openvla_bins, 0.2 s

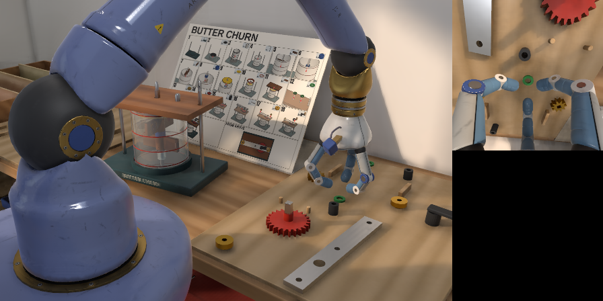R 217 68 946, 1 92 40, -51 -34 79, 33, tips 0 -24 133, 21 12 133, -21 12 133. Base. Camera 475, -1 -92 -39

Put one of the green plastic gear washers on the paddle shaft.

127 134 130 128 128 128 60 128 128 128 128 128 128 128 128 128 128 128 128
